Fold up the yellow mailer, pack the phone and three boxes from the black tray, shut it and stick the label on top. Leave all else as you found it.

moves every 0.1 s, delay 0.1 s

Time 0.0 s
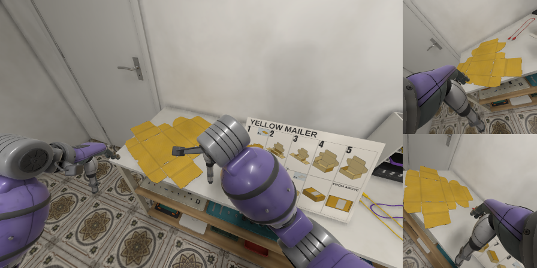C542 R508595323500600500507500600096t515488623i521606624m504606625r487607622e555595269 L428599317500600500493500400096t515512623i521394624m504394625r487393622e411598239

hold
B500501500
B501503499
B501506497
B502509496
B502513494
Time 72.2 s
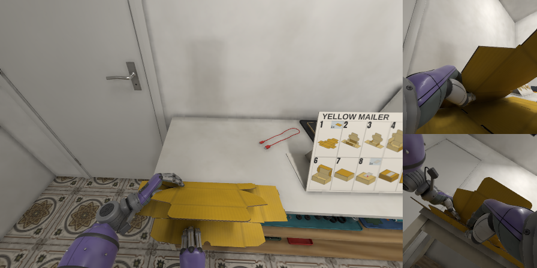C542 R490637287491545589495411544000t516539623i521553625m505554624r488551621e563609214 L480629321588544518483565426000t518456623i522444626m507443627r486443623e432608226

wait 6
Rr502490494
hold
hold
hold
hold
L499504501493498499500
L499501503489496497500
Rt505531484r501491495 L498499505487495497500t505460474i497523488r502510496
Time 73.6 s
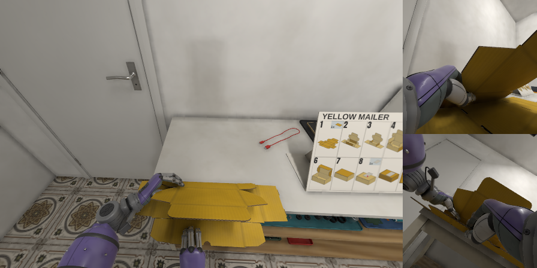C542 R490637287491545589495411544000t516539623i521553625m505554624r488551620e563609214 L481629322589543517485562423000t518457624i522445625m507444627r486444623e432608225

L498498506486494496500e489497497
L498498507486494496500
L498498507486495496500
L498498507486495496500
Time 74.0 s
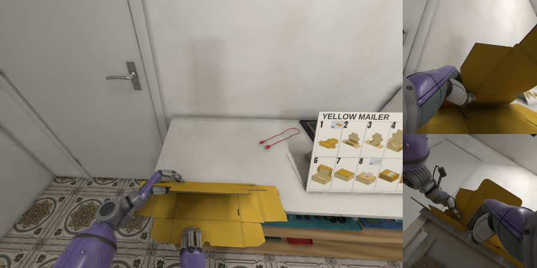C542 R490637287491545589495411544000t516539623i521553625m505553624r487551620e563609213 L481626324590540517494548413000t518456624i521445625m506444627r487444623e428607225

L498499507486495496500
L497500507486495496500
L497500508486495496500
L497501509486495496500
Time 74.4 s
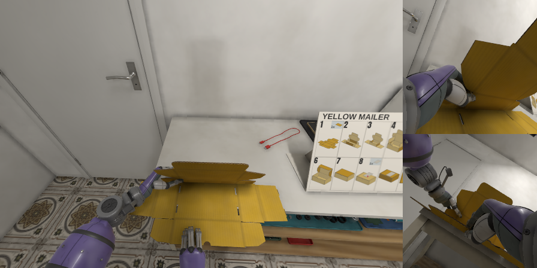C542 R490637286491545589495411544000t515539623i521553625m505553624r487551620e563609213 L480625327591538515503531405000t518456624i521445625m506445627r487444623e422605227

L498501508486495496500
L498501505r501507497
L498502501496499499500
hold
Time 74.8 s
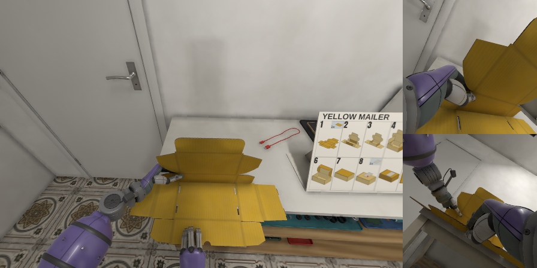C542 R490637286491545589495411544000t515539623i521553625m505553624r487551620e563609213 L480624330592536514508518402000t518456623i521445625m506445626r487445622e418603229

hold
Lt504469482i498518492m499513494r501505498
Lt501489496i499506498m499504499r500502499
Lt500501500i502500500m500499500r500499500
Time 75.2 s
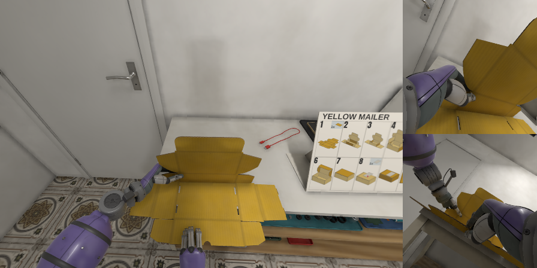C542 R490637286491545589495411544000t515539623i521553625m505553624r487551620e563609213 L480624330592536514509517402000t518456624i517445625m506445627r487445622e418603229

Lt500501500i504499500m501499500r500499500
Lt500501499i501498499m501499499r500498500
Lt499502499i500498499m500498499r500498500
Lt499507500i500495500m500495499r500495499
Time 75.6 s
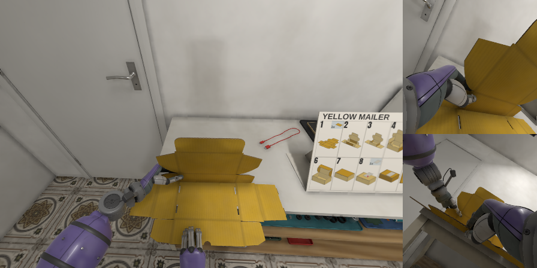C542 R490637286491545589495411545000t515539623i521552625m505553624r487551620e563609213 L480624330592536514509516402002t518459624i521442625m507442627r487442623e418603229

Lt498514500i501489500m499489498r501491499
Lt498517501i500485500m498487499r501487499
Lt498518501i500483500m498485500r500486500
Lt499518500i500483500m499484500r500484500
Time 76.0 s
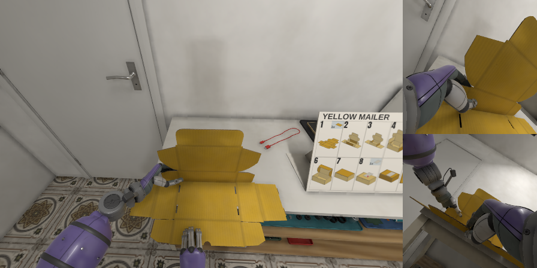C542 R490638286491545589495411545000t515539623i521552625m505553624r487551620e563609213 L480624330592536514509516402029t516474624i521429625m505430625r488431621e418603229

Lt499516500i500486500m499486500r500486500
Li500493500r500490500
Li500498500
hold
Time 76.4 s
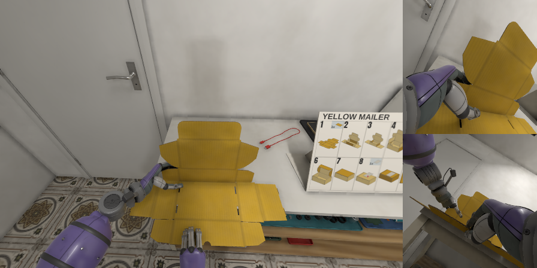C542 R490638286491545589495411545000t515539623i521552625m505553624r487551620e563609213 L480624330592536514509516402062t515491624i521414625m504415625r487415622e418603229

hold
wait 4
R500502500 L483497500t500505500i500495500m500495500r500495500
R500501500 L465493500t500506500i500494500m500494500r500493500
R500501500 L456491499
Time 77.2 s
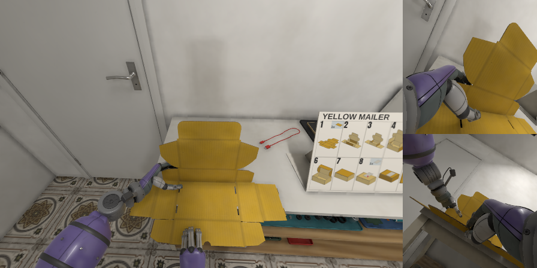C542 R490637286491545589495411545000t515539623i521552625m505553624r487551620e563609213 L475623330592536514509516402068t515495624i521411625m504412625r487411622e415601228

R500500500 L457491498500500501500
L465491493501503504500m500499500
R501500500 L473488488503507508500
L483486482506511514500
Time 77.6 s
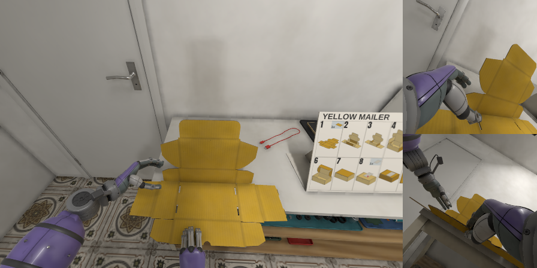C542 R490637286491546589495411545000t516539623i521552625m505553624r487550620e563609213 L459619327591540512505517402075t515498624i521408625m504408625r487407622e407596225

L490485477508514518500
L495486474508516520500e470473496
L497487474508517521500e470470498
L502489479508518519500
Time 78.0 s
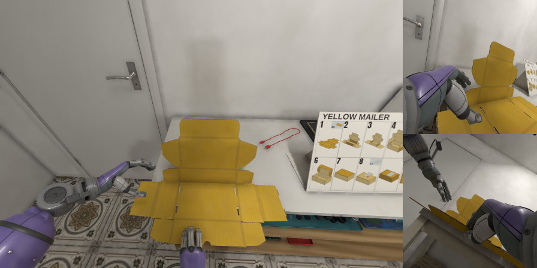C542 R490637286491546588495411545000t516539623i521552625m505552624r487550619e563609213 L454614317578562500479526406075t515498624i521408625m504408625r487407622e395585223

L507490486509518518500
L514493493509519517500
L519494498510520517500
L521496502510519516500
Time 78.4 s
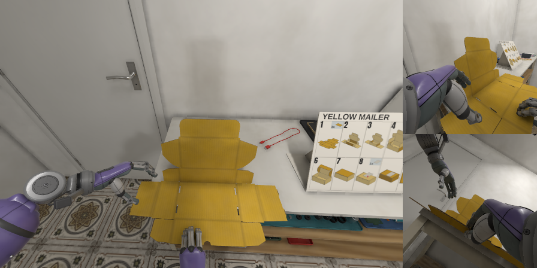C542 R490637286491546589495411545000t516539623i521552625m505552624r488550619e563609213 L458611311557582491447528420075t515498624i521408625m504408625r487407622e389579231

L522497503510519515500
L523496502511520515500
L522496501510520515500
L521497501510520515500
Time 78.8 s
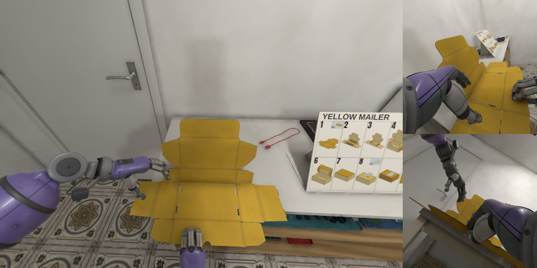C542 R490637286491546588495411545000t516539623i521552625m505552624r488550619e563609213 L466610312533594491420523444075t515498624i521408625m504408625r487407622e392579244

L522497501510520516500
L523497501510520516500
L524499501510519514500
L529508504508517510500
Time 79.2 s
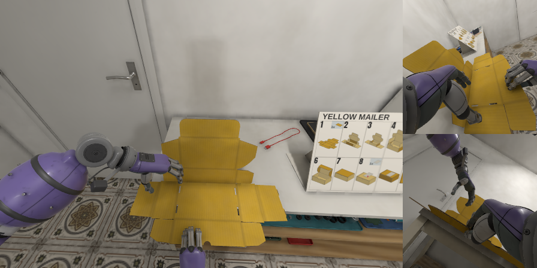C542 R490637286491546588495411545000t516539623i521552625m505552624r488550619e563609213 L475609313508600500404508473075t515498624i521408625m504408625r487407622e399580259

L533518507505515507500
Rt504532483i497472483m499491495 L532528510502512504500
L529534511500510501500
L519536507500506500500
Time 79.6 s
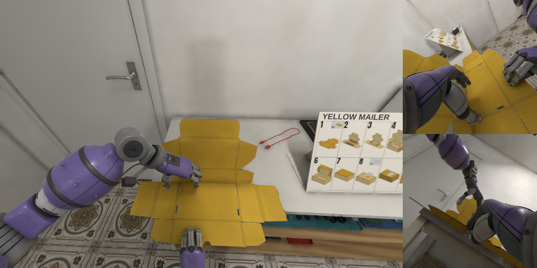C542 R490637286491546588495411545000t516539623i521552625m504552624r487550619e563609213 L488619316499600505400500494075t515498624i521408625m504408625r487407622e412586268

Rm501494497 L508535503
Ri497473484m502495498 L501532501
L499526500
R500502500 L499520500
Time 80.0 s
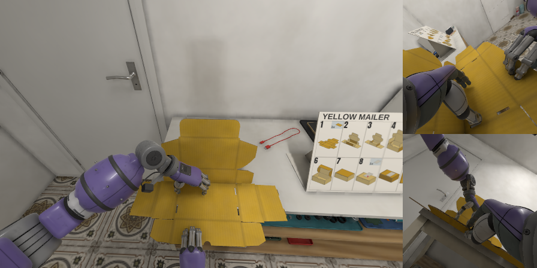C542 R490637286491546589495411545000t515538623i521551625m504552624r488550619e563609213 L491633318499600505400500498075t515498624i521408625m504408625r487407622e416590266

Rm501493496 L500516500
L499512500500500500500
Lm500499500
Li499497500
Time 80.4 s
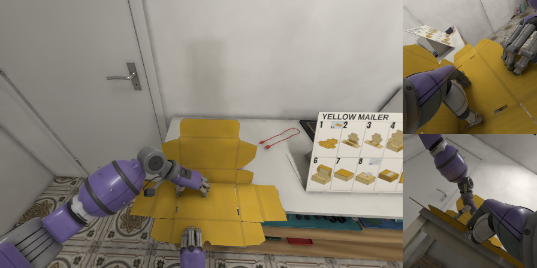C542 R490637287491546589495411545000t515538623i521551625m505552624r488550619e563609213 L491635318501600506400501498076t515500624i522410625m504409625r487407622e416590266

hold
Rt502525489i498479488m500494497r501494497 Lt500498501m500499500
Rt501509497i499492497m500498499r501498499 Li499496500
Rt500499500i500501500m500501500r500501500
Rt500499500 Li499496500
Rt500499500i500501500m500502500r500502500 Li499495500
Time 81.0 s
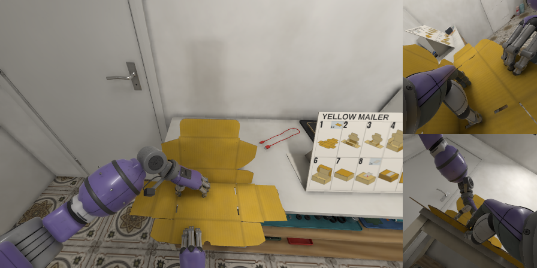C542 R490637287491546588495411546002t515536624i521553625m505553624r488551620e563609213 L491635318501600505400501498076t515499624i521410625m504408625r487407622e416590266

Rt500499500i500502500m500502500r500503500 Lt500498500
Rt500496499i500507499m500507500r500508500
Rt500488500i500517500m500513501r500510501 Li499494500
Rt500481500i500518500m500516501r500515502
